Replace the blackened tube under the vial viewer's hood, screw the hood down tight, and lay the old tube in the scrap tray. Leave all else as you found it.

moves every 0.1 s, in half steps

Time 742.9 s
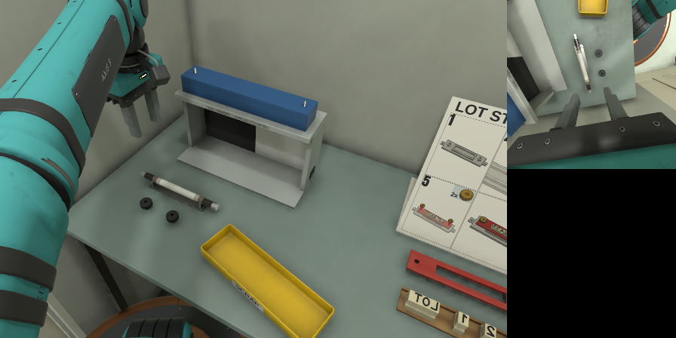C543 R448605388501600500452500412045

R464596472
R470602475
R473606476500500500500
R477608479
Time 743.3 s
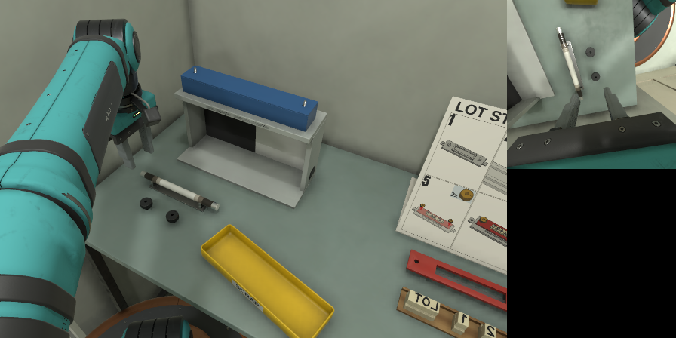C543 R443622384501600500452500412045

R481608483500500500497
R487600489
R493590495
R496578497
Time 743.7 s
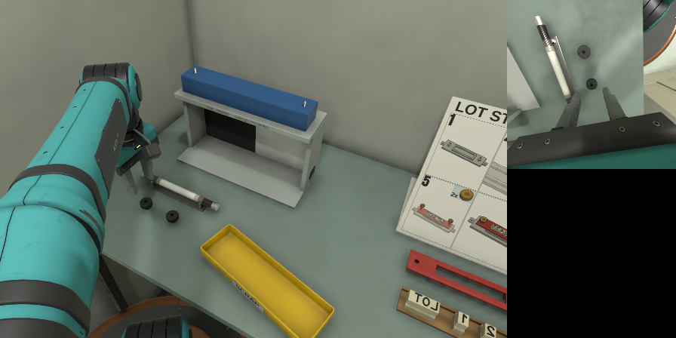C543 R441639382501600499452500412042

R497564499
R497550499
R497536499
R500522500
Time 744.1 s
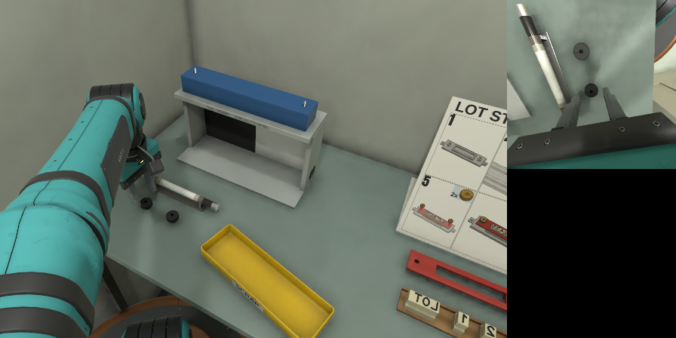C543 R441647382501600500452500412042

hold
hold
R499500498
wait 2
R498502501
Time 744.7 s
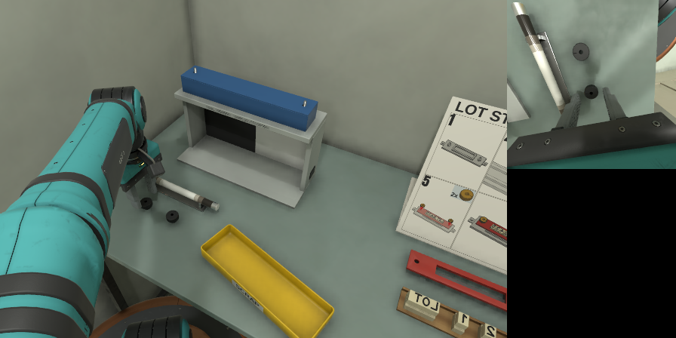C543 R441648382500600500452500412042

R498504501
R498510501
R500514500
R498518501
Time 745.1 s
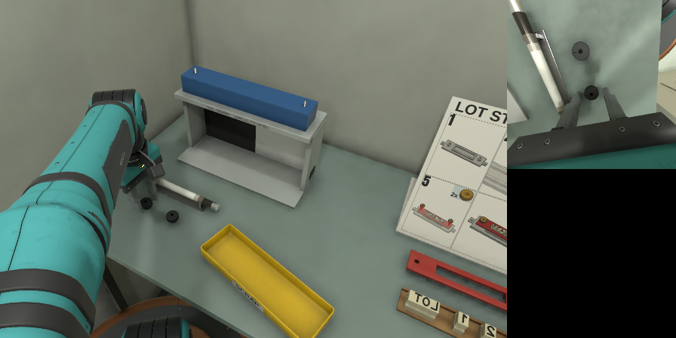C543 R441650383500600500452500412042

R497522499
R497520499
R498518501
R498514501
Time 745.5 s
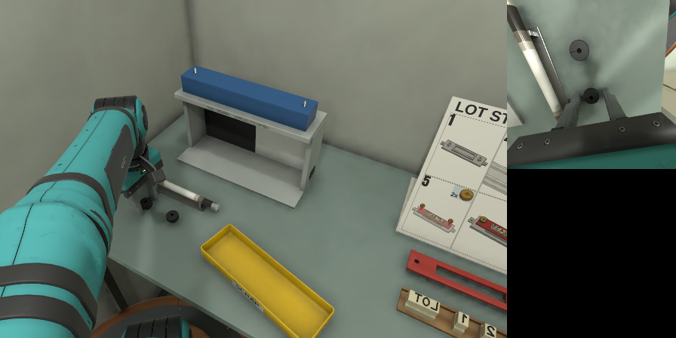C543 R441653383500600500452500412042

R500512500
hold
hold
hold
hold
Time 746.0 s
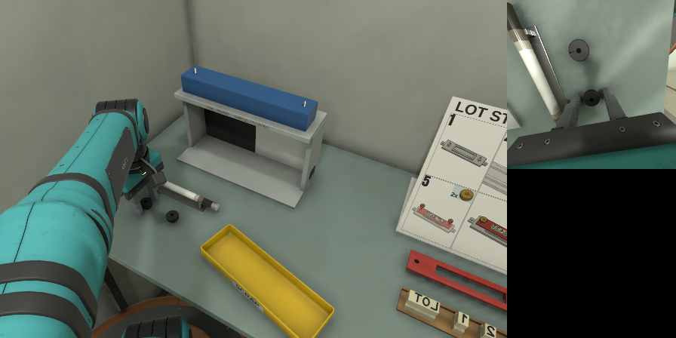C543 R441655383500600500452500412042

R498498501500500500493
hold
R499498498500500500493
R499500498
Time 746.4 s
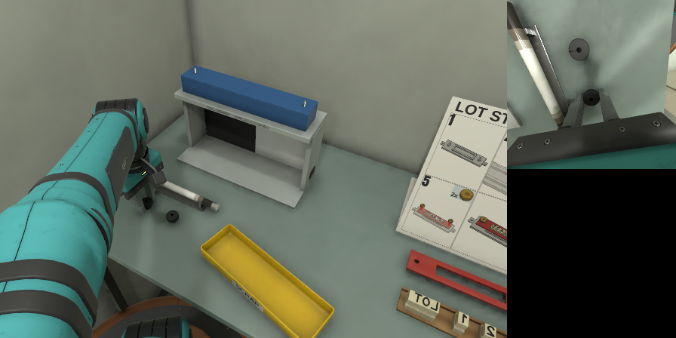C543 R441655383500600500452500412028

R499500498500500500493
hold
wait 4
R500490500
R500480500
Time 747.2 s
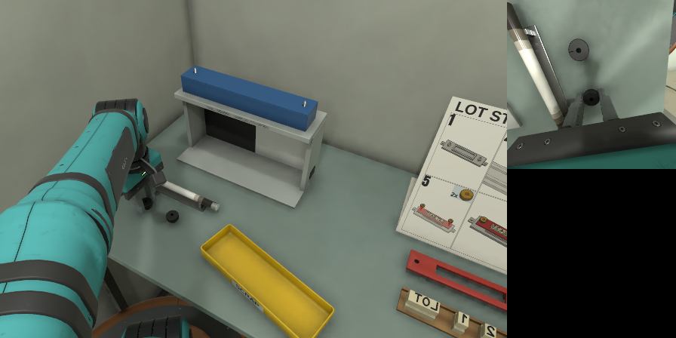C543 R441654383500600499452500412027

R500464500
R499452498
R497436499
R498424501500498500500
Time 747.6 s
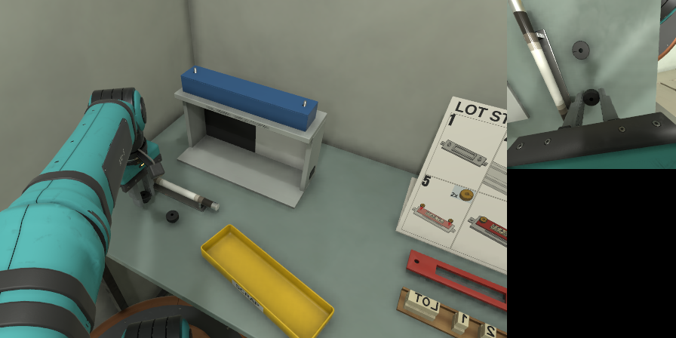C543 R441647383500600500452500412027

R501410506500490500500
R507400512500480500500
R510396519500470500500
R512394525500462500500
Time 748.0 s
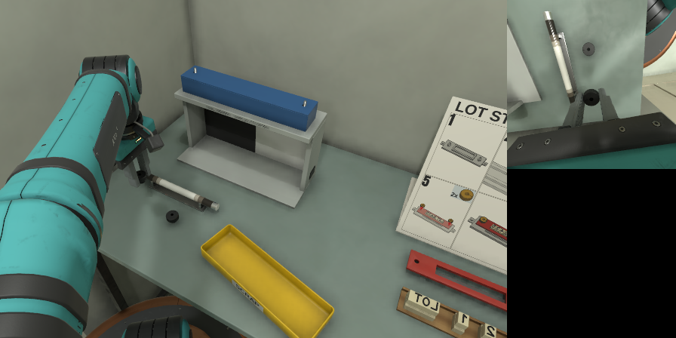C543 R441632384500600500460500408027

R515396529500458500500
R515396529499456498500
R515396529499456498500
R517394529500456498500
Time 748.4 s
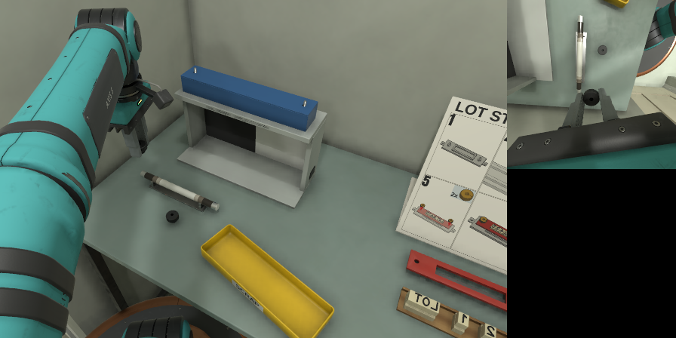C543 R444615389500600500484500401027

R517394530500456500500
R517394528500456500500
R517394529500456500500
R519400533500456498500
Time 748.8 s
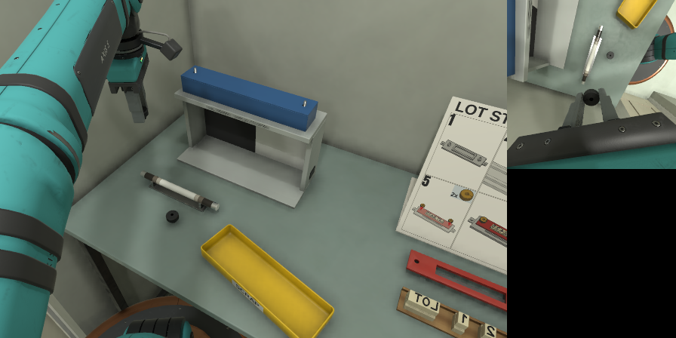C543 R447597394500600501509501400027

R526422547500456498500
R535446562500456500500
R541470581498458500500
R546486593498458499500
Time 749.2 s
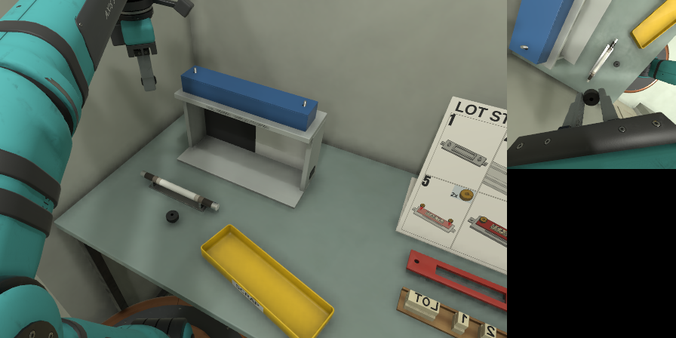C543 R452586403500600500534500406027

R550494597501460498500
R551496598501460498500
R552496596501460498500
R551498596501460498500
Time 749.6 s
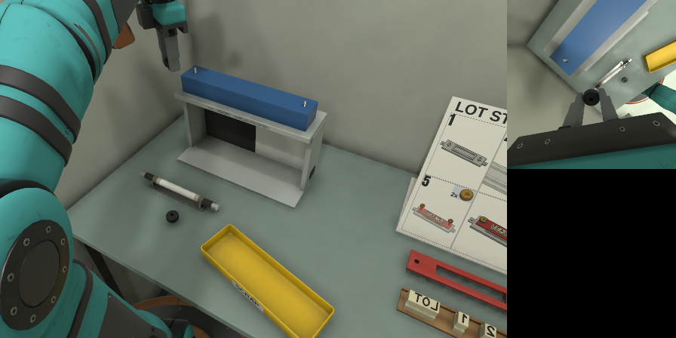C543 R460586420500600500555500416027

R547502586501462498500
R539508572501466498500
R527518549501474498500
R515526528501484501500
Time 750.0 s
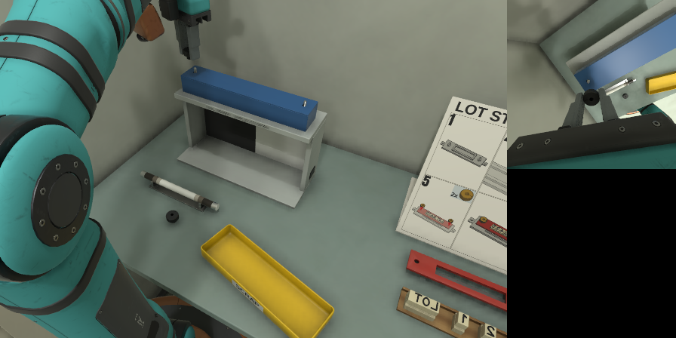C543 R467587433500600500571500429027

R507530513501490501500
R503528503500494500500
R500518500
hold
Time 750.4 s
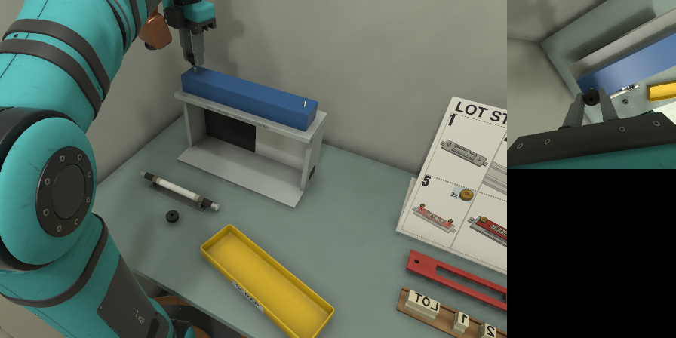C543 R468592435500600500574500433027

hold
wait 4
R501500499
R501502499
R500504497
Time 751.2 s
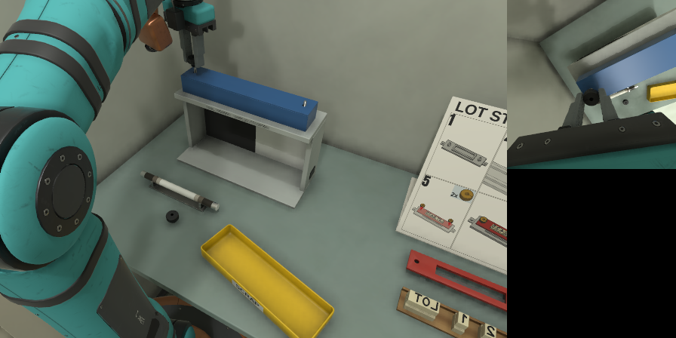C543 R468592435500600500574500433027

R500504497
hold
R500502497
R499502499
